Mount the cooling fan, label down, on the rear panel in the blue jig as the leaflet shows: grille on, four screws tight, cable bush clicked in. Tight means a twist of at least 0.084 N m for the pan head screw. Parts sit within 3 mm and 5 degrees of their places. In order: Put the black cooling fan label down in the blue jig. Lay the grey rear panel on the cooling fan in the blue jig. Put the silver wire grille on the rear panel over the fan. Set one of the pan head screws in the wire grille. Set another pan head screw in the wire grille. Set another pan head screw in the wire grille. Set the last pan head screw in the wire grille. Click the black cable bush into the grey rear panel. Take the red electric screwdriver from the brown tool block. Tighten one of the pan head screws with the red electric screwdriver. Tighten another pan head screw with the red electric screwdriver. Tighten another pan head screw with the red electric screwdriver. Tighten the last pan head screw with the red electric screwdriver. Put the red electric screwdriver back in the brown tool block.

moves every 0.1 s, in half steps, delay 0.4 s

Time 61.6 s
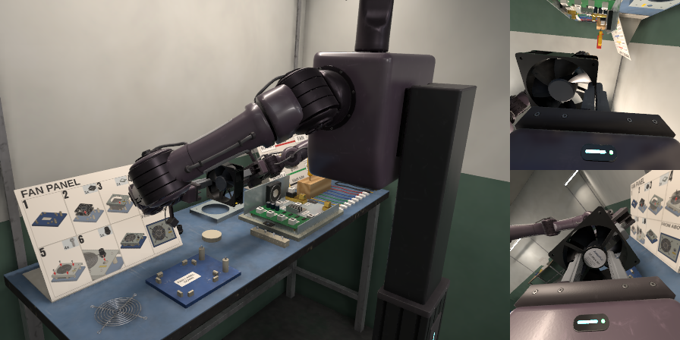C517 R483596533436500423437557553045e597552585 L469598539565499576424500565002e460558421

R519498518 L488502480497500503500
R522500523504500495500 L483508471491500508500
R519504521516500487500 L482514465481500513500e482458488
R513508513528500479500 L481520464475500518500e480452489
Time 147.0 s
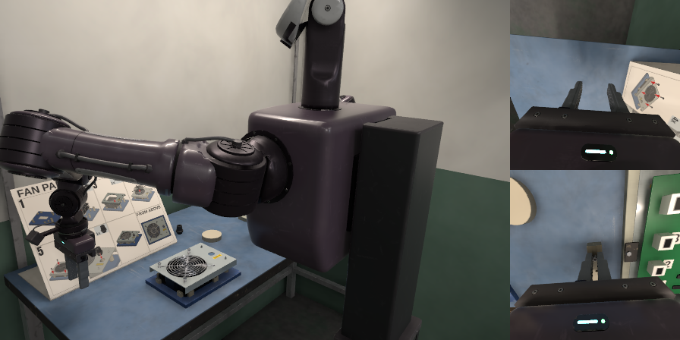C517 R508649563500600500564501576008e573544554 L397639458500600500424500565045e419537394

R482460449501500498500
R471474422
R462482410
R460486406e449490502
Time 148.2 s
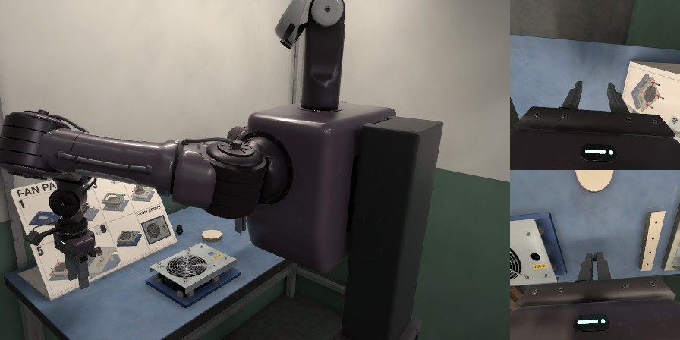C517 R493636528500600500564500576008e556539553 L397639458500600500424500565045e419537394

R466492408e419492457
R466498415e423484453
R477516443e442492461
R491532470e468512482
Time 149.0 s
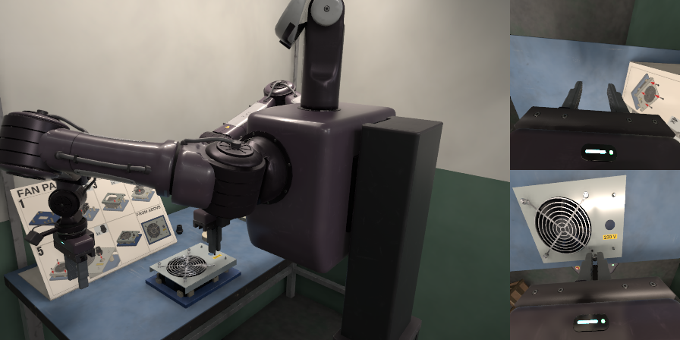C517 R477634490501600501564499577008e522533539 L397639458500600500424500565045e419537394

hold
hold
hold
R504500501
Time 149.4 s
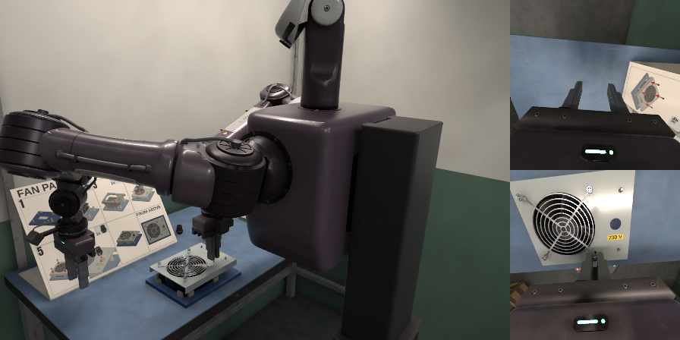C517 R476637489500600500564500576008e520535538 L397639458500600500424500565045e419537395

hold
hold
hold
R503504503
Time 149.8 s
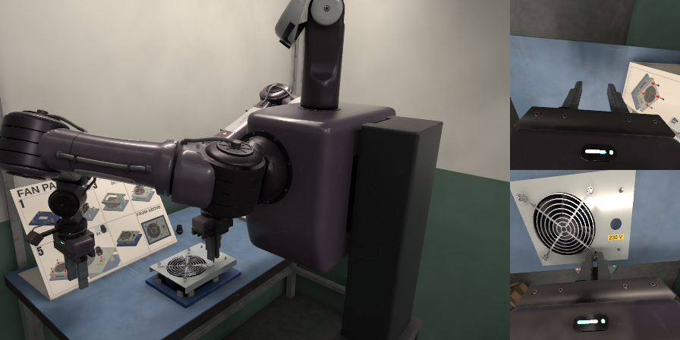C517 R476637489500600500564500576008e520536538 L397639458500600500424500565045e419537394

R503508503
R504510501
R503508500
R501506498
R503504500
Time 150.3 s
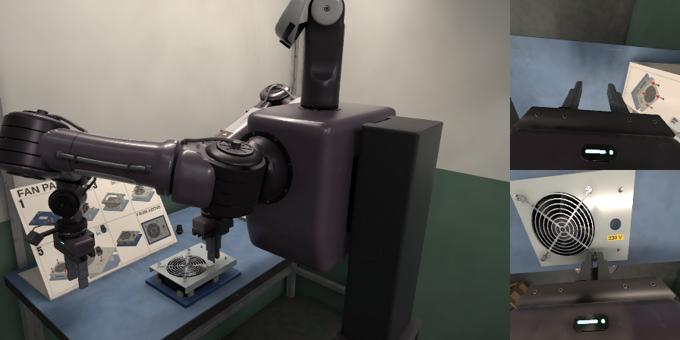C517 R477638489500600500564500577008e520536538 L397639458500600500424500565045e419537394

R503502500
hold
hold
R502500501
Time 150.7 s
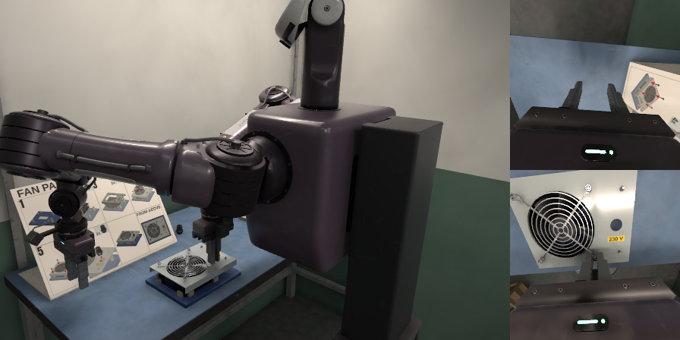C517 R477640489500600500564500576008e520537538 L397639458500600500424500565045e419537394

R502504501
R503504500
R503506500
R503506500499500502500
hold
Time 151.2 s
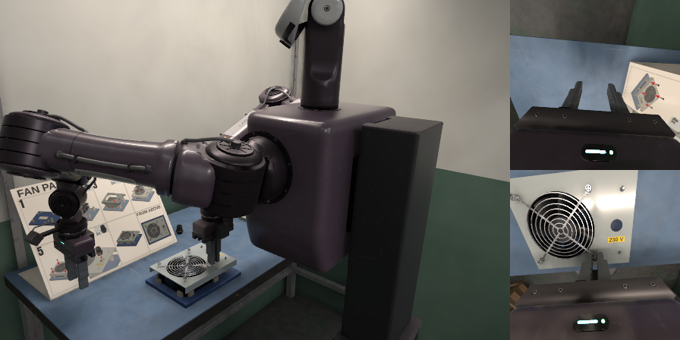C517 R476641489500600500564500576008e520537538 L397639458500600500424500565045e419537394

hold
R503500500
R504496501
R506496499
hold
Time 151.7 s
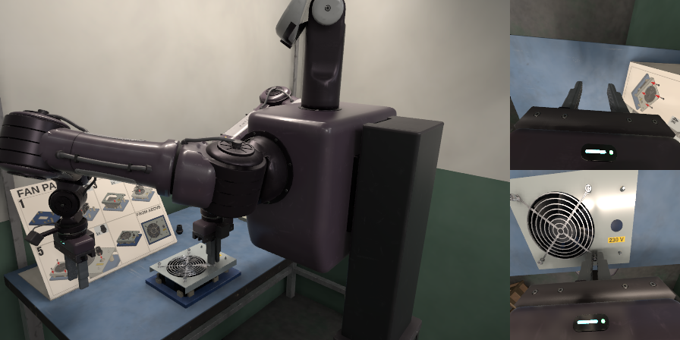C517 R476641489500600500564500576008e520538538 L397639458500600500424500565045e419537395

hold
hold
R502500501
R502502501
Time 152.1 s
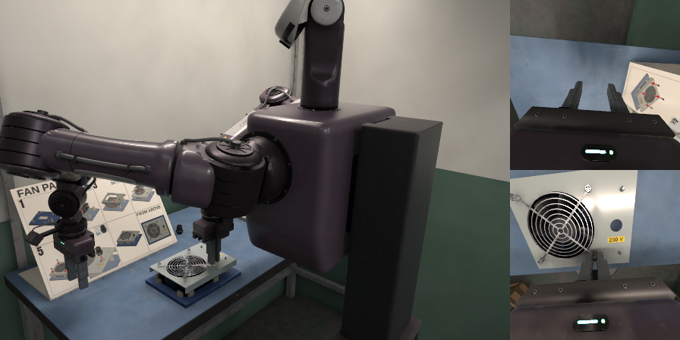C517 R477640489500600500564500576008e520537539 L397639458500600500424500565045e419537395

R503504500
R503504500
hold
R503500500
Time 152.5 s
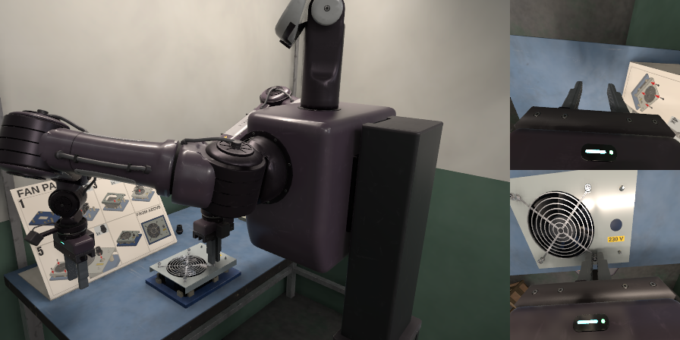C517 R477640489500600500564500576008e520537539 L397639458500600500424500565045e419537394

hold
hold
R503500500
R503502500
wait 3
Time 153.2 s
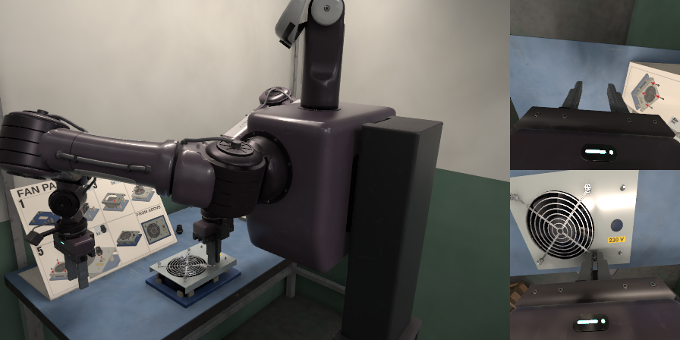C517 R477641489500600500564500576008e520538538 L397639458500600500424500565045e419537394

R503498500500500500514
hold
hold
hold
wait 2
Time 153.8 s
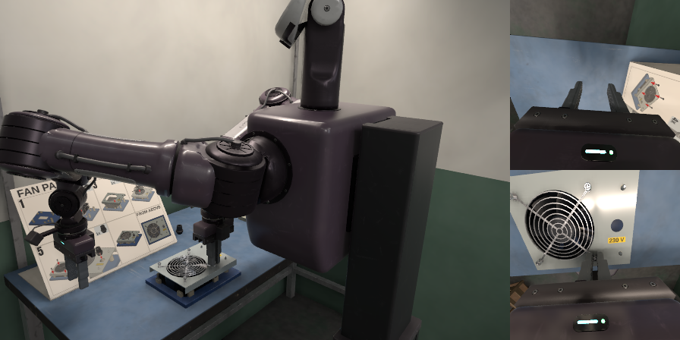C517 R477642489500600500564501576008e520538538 L397639458500600500424500565045e419537394

R503498500 L504496501
R503492500 L516484505
R503482500 L530472511
R504470501 L546458517
R504462501 L555450519
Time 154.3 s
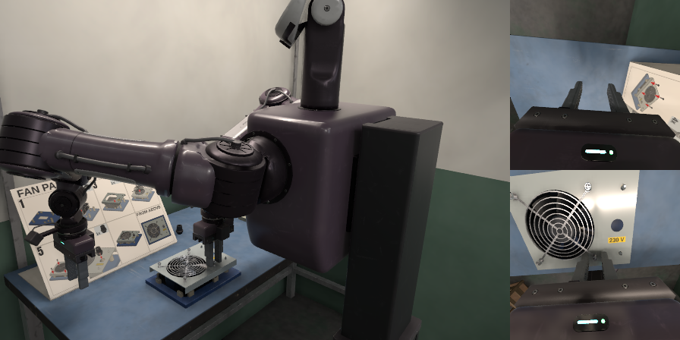C517 R477642489500600500564501576022e520538538 L397639458500600500424500565045e419537394

R503460500 L547456518
R503464500 L534468512
R500478500 L519484508
L507494501
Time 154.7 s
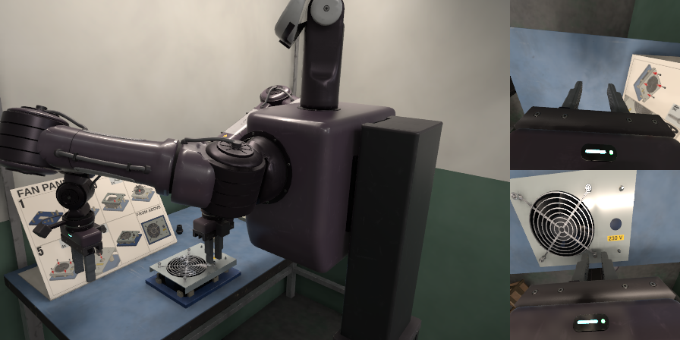C517 R477638489500600500564500577022e521536539 L402634460500600500424500565045e419535394

L503498500
hold
L503498500
hold
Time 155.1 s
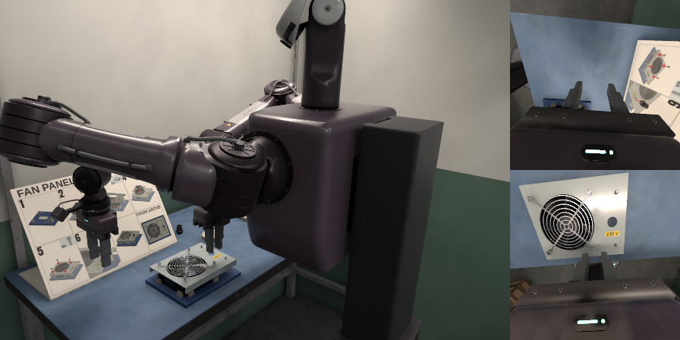C517 R477631489500600499565501576022e523533539 L410627463500600500424500565045e420532394

L503498500
hold
L504498501
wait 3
B500498500
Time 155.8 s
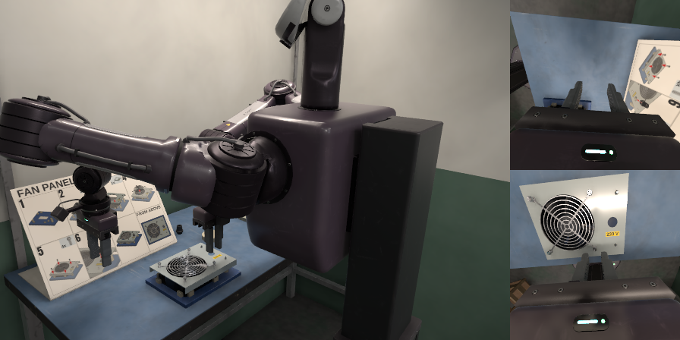C517 R477631489500600500564501576022e523533539 L410627463500600500424500565045e420532394

B502491500
B504482500
B505472500
B506463500
B508455500
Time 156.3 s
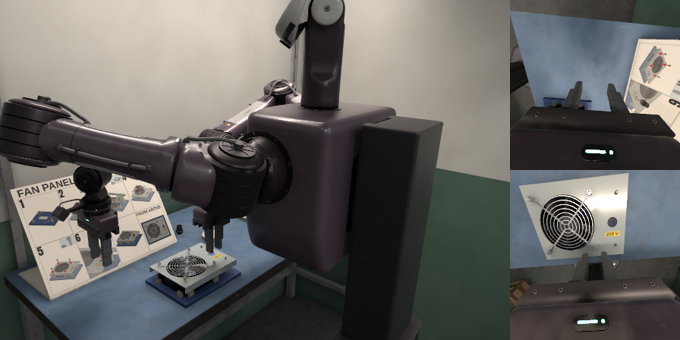C517 R477631489500600500564500576022e523533539 L410627464500600500424500565045e420532395

B509448499
B510443499
B511438500
B512435500
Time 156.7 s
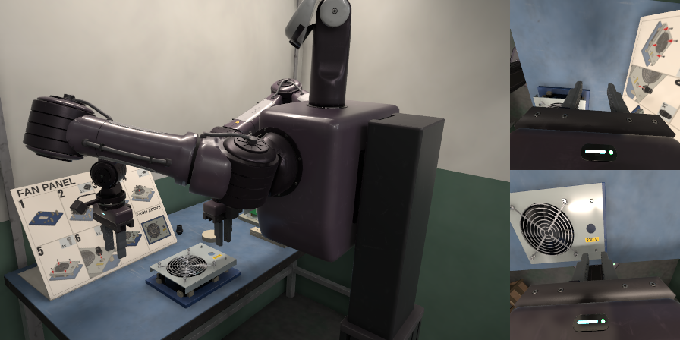C517 R484631501500600500564500576022e529533550 L417627476500600500424500565045e426532405

B512434500
B512434499
L501498498 B512435499
B511437500
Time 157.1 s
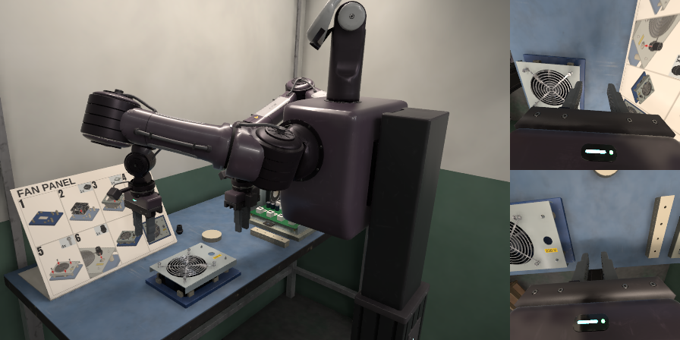C517 R497631524500600500565500576022e541533571 L430627499500600500424500565045e438532427

B510441500
B510447500
B509454500
B507462500
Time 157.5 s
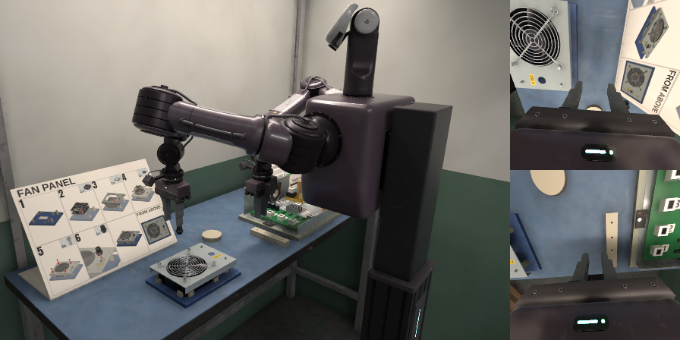C517 R512631550500600499565501576022e556533597 L445626525500600500424500565045e452532453

B505470500
B504479500
B502488500
hold
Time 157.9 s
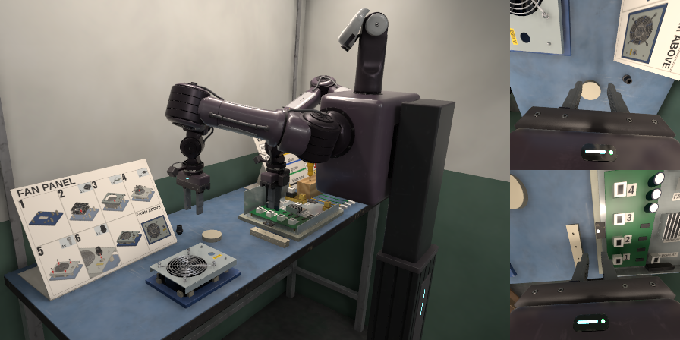C517 R523631570500600499565501576022e568533618 L456626545500600500424500565045e464532473

hold
hold
hold
hold
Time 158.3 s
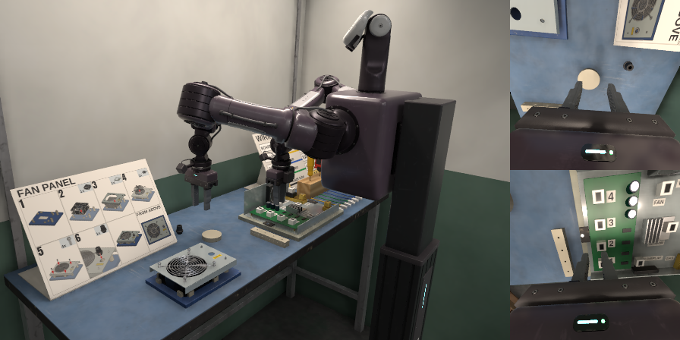C517 R527631577500600499565501576022e573533627 L460626552500600500424500565045e470532482

hold
hold
R503498500
hold
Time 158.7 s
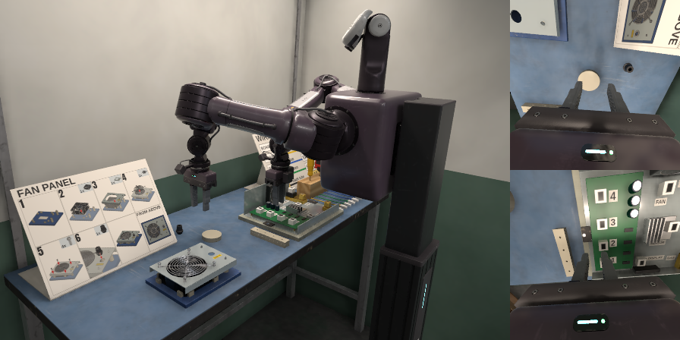C517 R527631576500600500565500576022e573533627 L460627551500600500424500565045e470532482

hold
R503500500500500500540 L484488510500496500500
R503500500500500500540 L465478521500490500500
R503500500500500500540 L447470534500486500500
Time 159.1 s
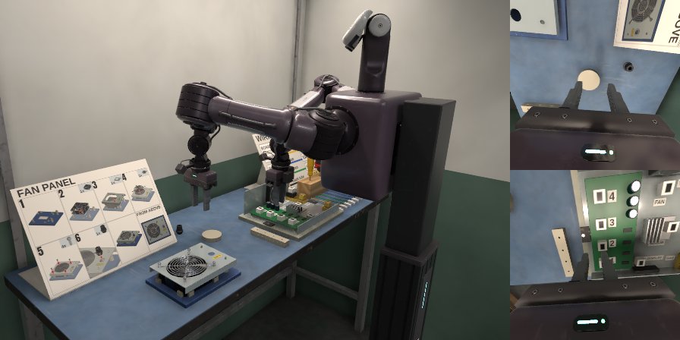C517 R527631577500600500565501576022e573533627 L460627551500600500424500565045e470532482

R502498501500500500540 L434466540500484500500
R502498501500500500540 L430472541500482500500
R503498500500500500537 L437492536500482500500
L464536522
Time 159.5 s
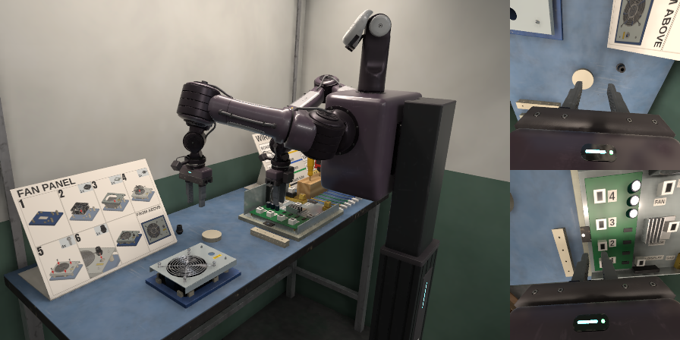C517 R527631577500600500565500576022e573533627 L454624554500600500421500561045e470531485

L489576507500498503500
L501592498500500503500e500542523
L504590498e501542521
L504572498
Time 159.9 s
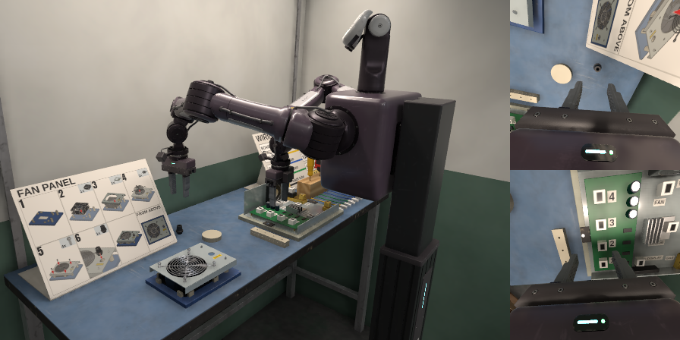C517 R527631577500600500565500576064e573533627 L440621563501600500414501551045e472532497

L504552498
L503524500
L503506500
hold
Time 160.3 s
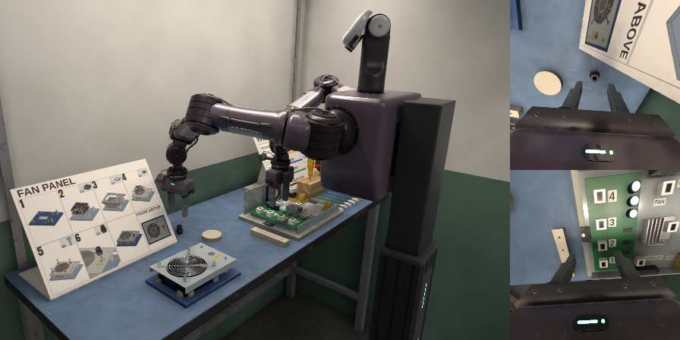C517 R527631577500600500565500576070e573533627 L439640563500600500414500551045e471540502

hold
L504514498
L504530498
L504534498
L503528500
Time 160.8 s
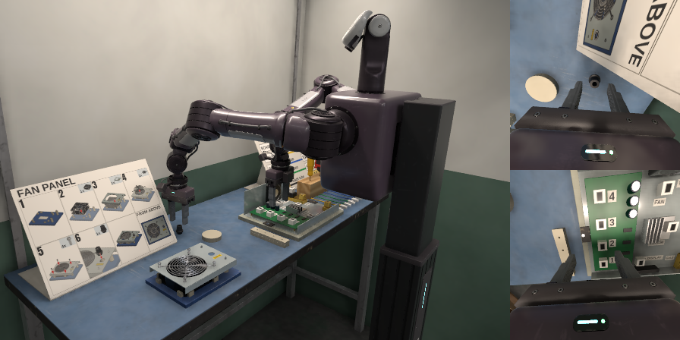C517 R527631577500600500565500576070e573533627 L439645563500600500414500551045e471544503

L503514500
hold
hold
hold
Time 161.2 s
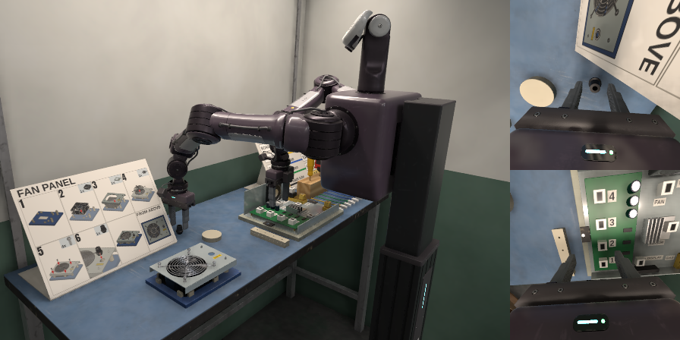C517 R527631577500600500565500576070e573533627 L439651563500600500414500551045e472548504

hold
L503498500500500500464
hold
hold
hold
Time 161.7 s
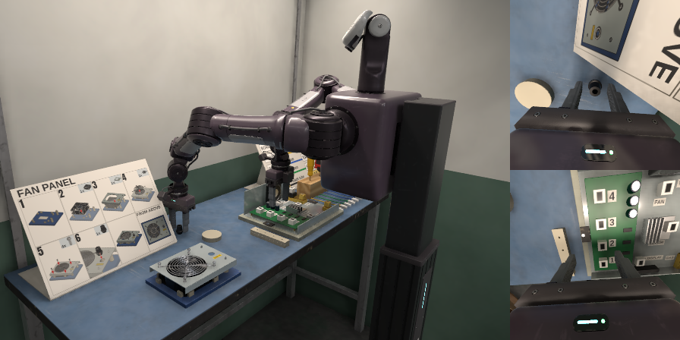C517 R527631577500600500565500576070e573533627 L439653563500600500414500551045e472549504

hold
hold
hold
hold
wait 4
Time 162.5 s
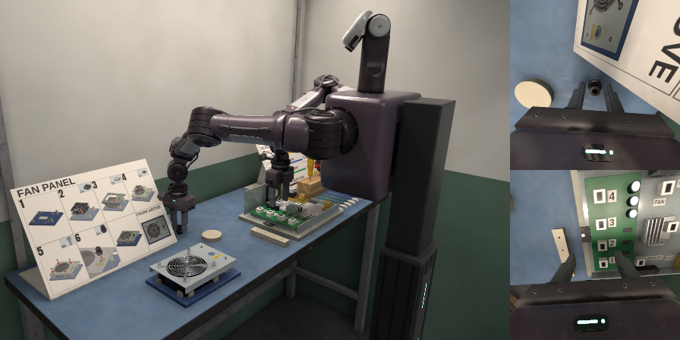C517 R527631577500600500565500576070e573533627 L439653563500600500414500551026e472549504

L504490498
L504472498
L503448500
L503424500
L503408500
L503400497
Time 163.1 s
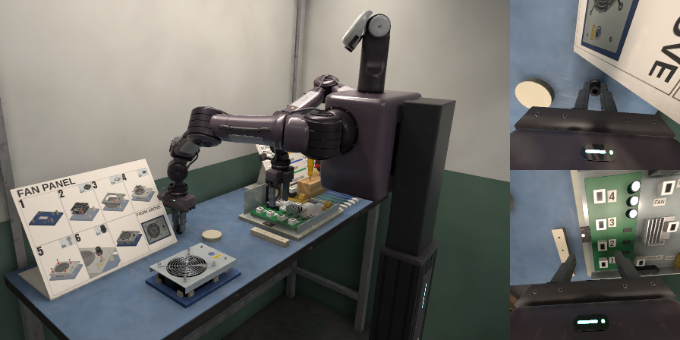C517 R527631577500600500565500576070e573533627 L439652563500600500414500551018e472549504

L504398498e507448498
L504400498e510446503
L507448501e507476508
L512528504e500518513
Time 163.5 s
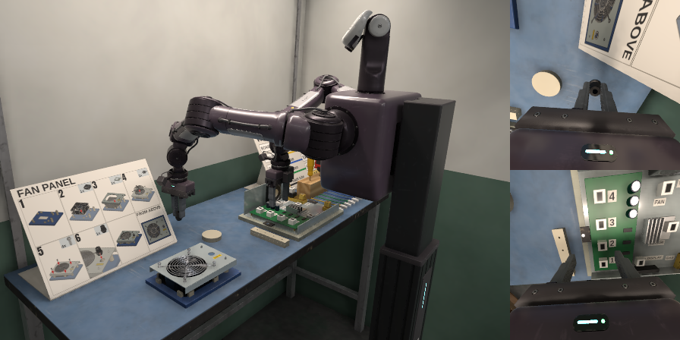C517 R527631577500600500565500576070e573533627 L439637563500600500414500550018e471541500

L516588505
L513600506
L513586506
L513566503
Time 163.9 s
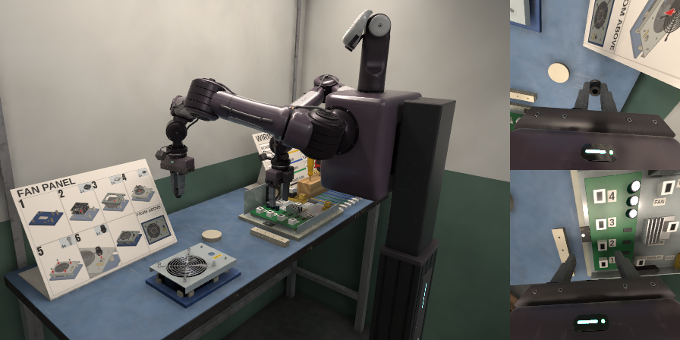C517 R527631577500600500565500576070e573533627 L440619563500600500414500551018e472531498

L510540500
L506514499
hold
L503498500
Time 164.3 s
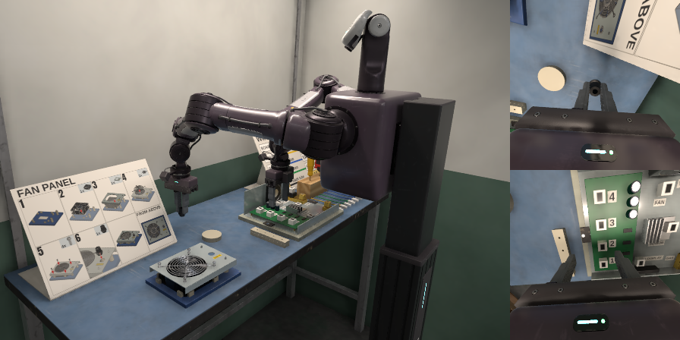C517 R527631577500600500565500576070e573533627 L442638565501600500414501550018e471541502

hold
R503496500 L503496500
R503488500e502490501 L503486500e504488508
R503476500e502478501 L504472498e504476508
R503464500e502468501 L504462498e502470507
